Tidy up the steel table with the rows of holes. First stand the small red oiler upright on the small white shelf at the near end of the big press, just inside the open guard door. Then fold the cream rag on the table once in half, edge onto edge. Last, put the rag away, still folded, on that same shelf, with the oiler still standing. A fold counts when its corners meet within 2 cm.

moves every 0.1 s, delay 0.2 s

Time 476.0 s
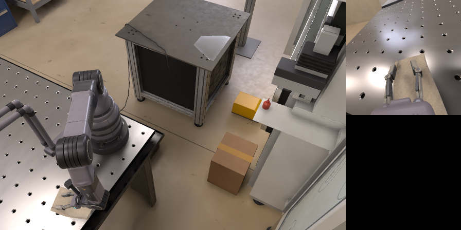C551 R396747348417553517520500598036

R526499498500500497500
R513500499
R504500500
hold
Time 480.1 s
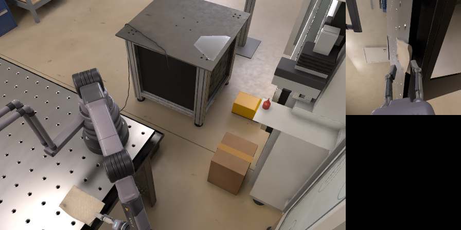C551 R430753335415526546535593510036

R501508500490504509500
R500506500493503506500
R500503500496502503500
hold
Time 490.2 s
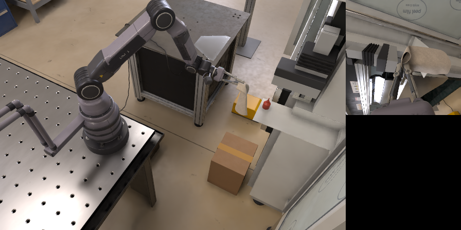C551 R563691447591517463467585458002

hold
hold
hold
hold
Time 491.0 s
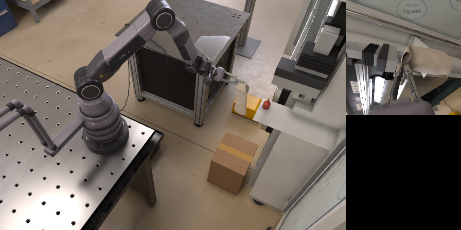C551 R563691447591517463467585458002

hold
hold
hold
hold
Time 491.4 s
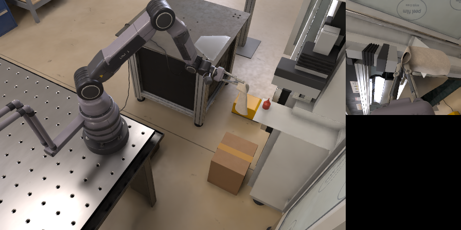C551 R563691447591517463467585458002

hold
R513500494
R528500488
R539500484
R546501482
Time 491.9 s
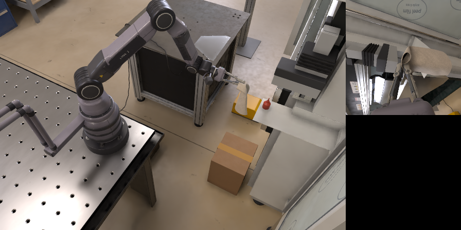C551 R567691445591517463467585458002

R549502480
R549502479
R549502480
R550503480
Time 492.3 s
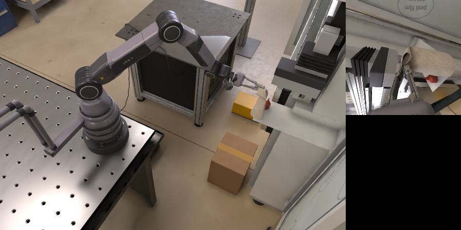C551 R587692437591517462467585459002

R550504480
R547505481
R537505485
R525505489
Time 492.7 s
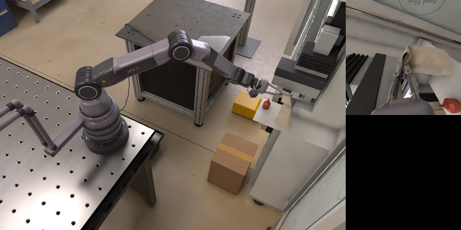C551 R609693428591518462466585459002

R507506498
R491509504
R479511509502500499500
R471514512505501498500
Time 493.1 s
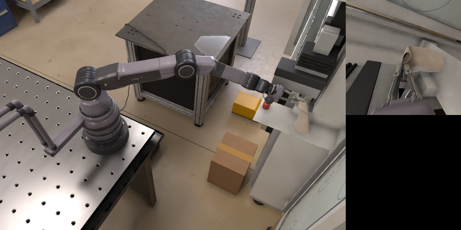C551 R617696425591518462467585458002

R468518514508502497500
R469520513508502497500
R481513507505501498500
R493505503
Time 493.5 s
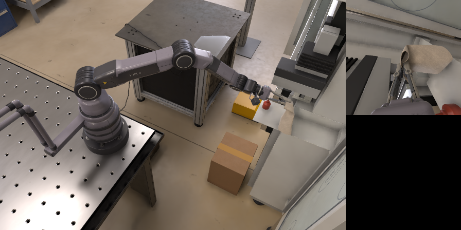C551 R604703430591518463469589466002

hold
hold
hold
hold
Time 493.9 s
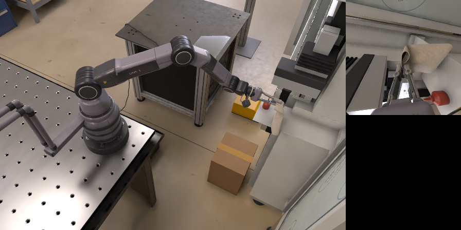C551 R601705431591518463470590469002

hold
R503495500499499500500
R505490500497497501500
R509488502495496502500
R512490505495495502500
R511495508497496501500
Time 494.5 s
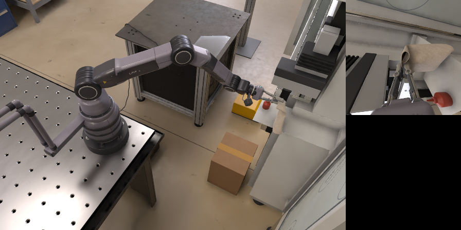C551 R603701432592517465470588464002

R510498509499497500500
R505502507
R500506505502500499500
R494511503506501498500
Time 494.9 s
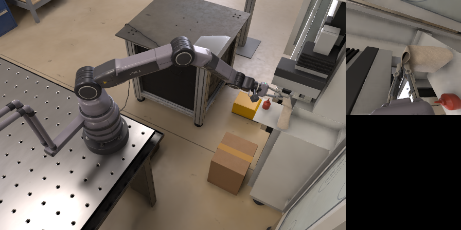C551 R607700435593517469471587461002

R489515502508501497500
R485516502510502497500
R484516502511502497500
R490510501
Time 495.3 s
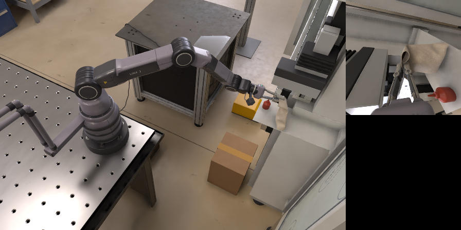C551 R603706436593518469473592471002

R497504501502500499500
hold
hold
R491503502503501499500
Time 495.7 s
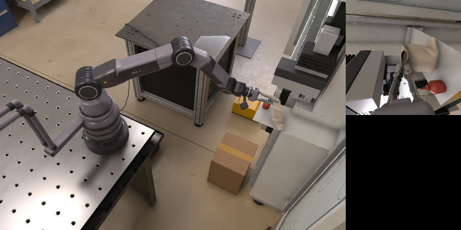C551 R600709436594517470475594477002

R481508504507502498500
R473513505510502498500
R469518505511502498500
R471522506512504498500
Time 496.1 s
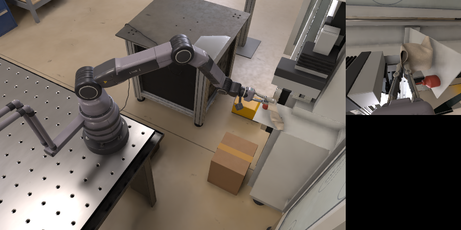C551 R593712438593518469477596486002

R474525505512505498500
R478526504510504499500
R483525503507503500500
R490519502504502501500
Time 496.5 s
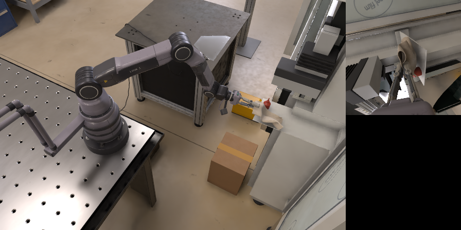C551 R581722440592521467479598504002

R496512501502501502500
R499506501
hold
hold
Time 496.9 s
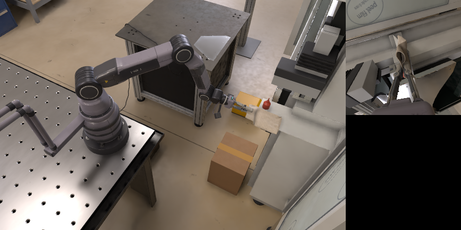C551 R578728441591524467477597508002

hold
R501500500501505503500
R503501500503510505500
R505502499503509506500
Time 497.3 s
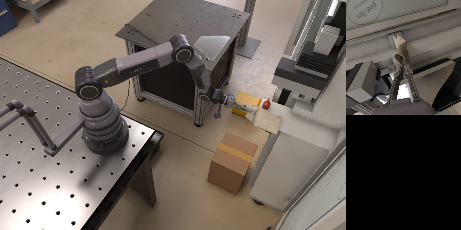C551 R579728441590526464476597509002

R508502497503507506500
R512501494502504504500
R515501491
R517500490
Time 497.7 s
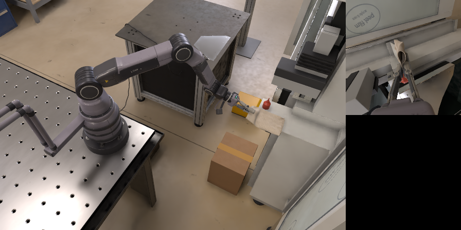C551 R582729439583534456470594516002

R517500491
R510500495
hold
hold
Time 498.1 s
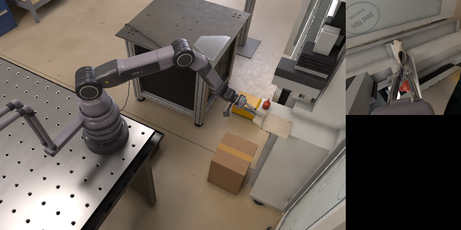C551 R589729436583534456470594516002

hold
R500498500500500500511
R500497500
hold
R499499501
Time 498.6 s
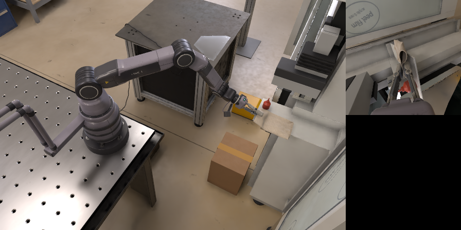C551 R589728436583534456470594516007

R493498503501496502500
R487497506502492504500
R484495507502489505500
R484492507501488506500
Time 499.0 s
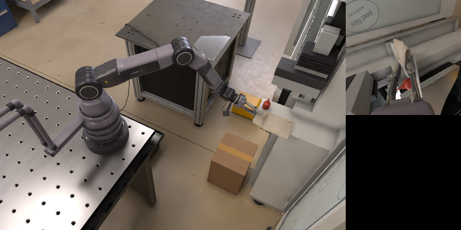C551 R586727437584537461466593515013

R490489503497487506500
R498488500489486507500
R501492500474483510500
R501497500460479511500
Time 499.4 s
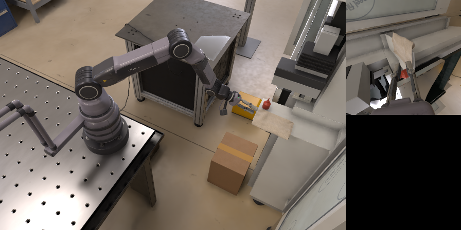C551 R581723439587544475455589502013

R501500500454476512500
R500500499454476513500
R500500500454477513500
R502500499456478512500
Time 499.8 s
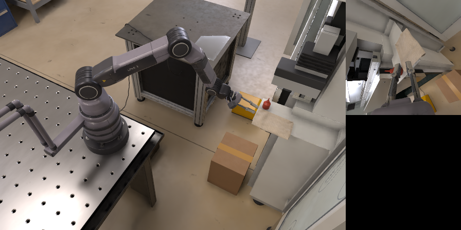C551 R582722439587544477452559435013

R515499495467481509500
R529499490480486505500
R535502488486489504500
R533504488488491504500
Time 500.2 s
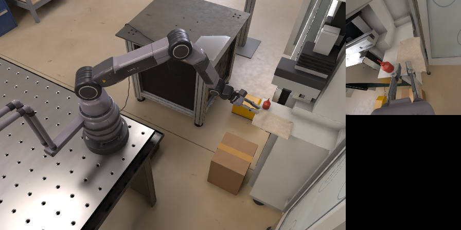C551 R588722437587545479470512405013

R520503493493494502500
hold
hold
R500499500500500500500
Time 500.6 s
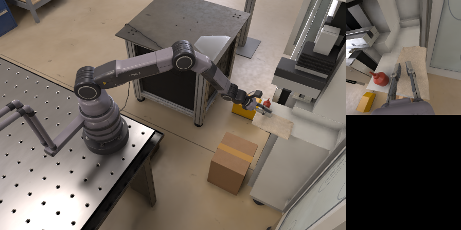C551 R597723433587546482479500402013

hold
hold
R503506498500500500513
R507512496
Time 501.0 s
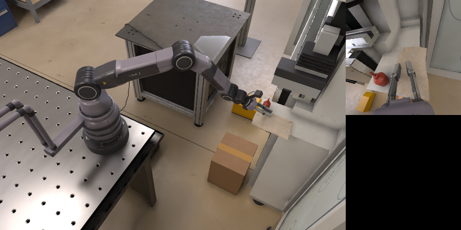C551 R597723433587546482479500402013

R507514496
R506512497
R504509498
R502506498
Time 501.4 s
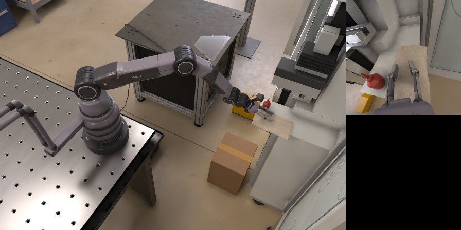C551 R600729432587546482479500402026

R500505499
R501504500
R505502498
R510502495
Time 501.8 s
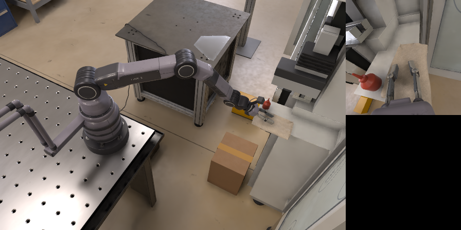C551 R601730431587545481479500402026

R514502493
R516502494
R517502496500499500500
R517502498
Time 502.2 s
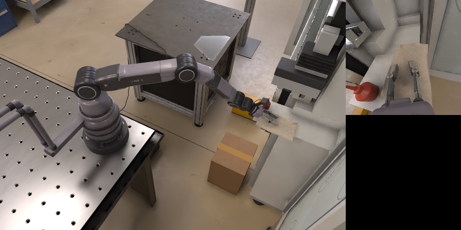C551 R606730429587545481479500402026

R514502502500498501500
R511502506
R507502507500498500500
R504501507
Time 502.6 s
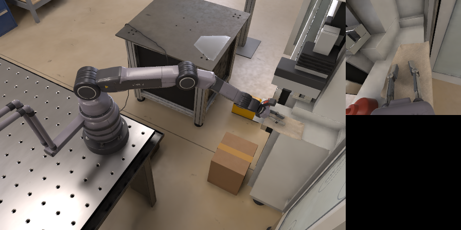C551 R613731429587546483481500402026

R502498504
R500493502
R496485501
R490479501500501500500
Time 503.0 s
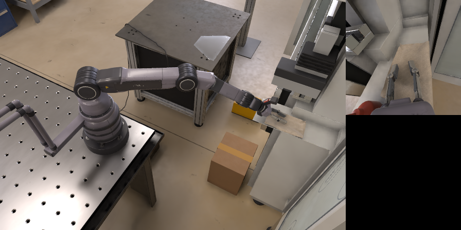C551 R614729431588545484482500402026

R481480502500503500500
R476484502500504500500
R483491501500503500500
R494497500
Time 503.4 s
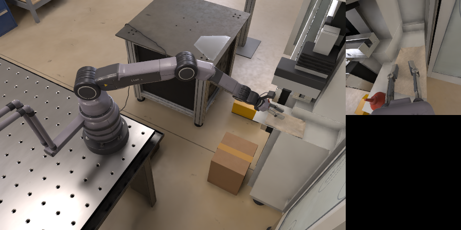C551 R606721432587545481479500402026

hold
hold
R484496504500502500519
R467492508500504500500
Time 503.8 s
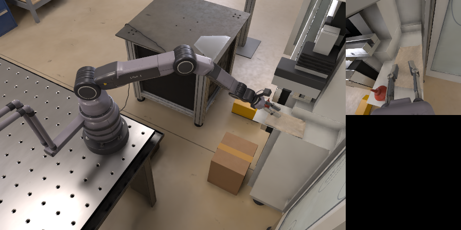C551 R605720432587545480478500403026

R458489513500506500500
R455490516500507501500
R454490519500506501500
R458492519500505500500
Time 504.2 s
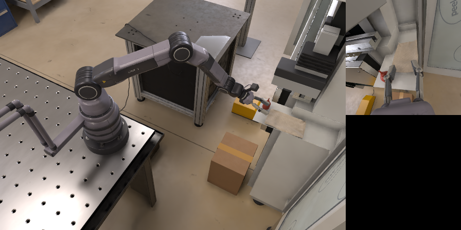C551 R588716437585545473470500405045

R473495512
R491498504
hold
hold
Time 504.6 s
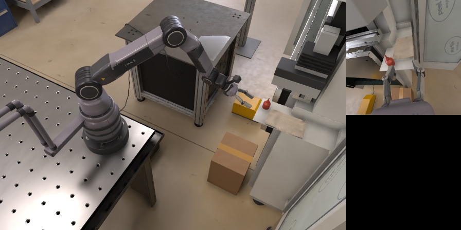C551 R576714442584545470466500406045

hold
hold
hold
hold
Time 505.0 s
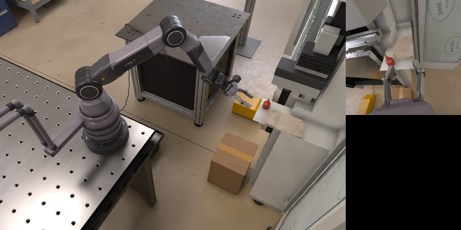C551 R576714443584545470466500406045

hold
hold
hold
hold
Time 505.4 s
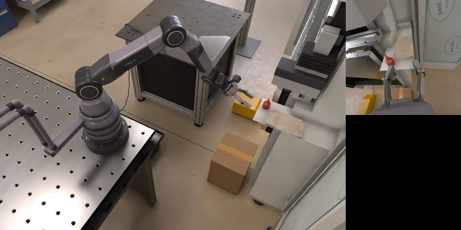C551 R576714443584545470466500406045

done
